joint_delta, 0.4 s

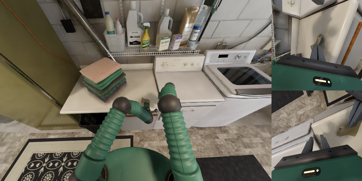R joints -20 56 -35 80 -140 -46 -22, 629 -232 83, 17 1 -99, 8 100 2, 30. L joints -18 67 26 98 -135 60 58, 624 -76 49, 86 4 -51, -51 -3 -86, 3. Torso joints 739. Base. Head 4 49. Camera 113 -25 836, 65 6 -76, 7 -100 -2

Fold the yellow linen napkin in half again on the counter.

R437550484423490443603500 L458546482533461604583497 B500500500
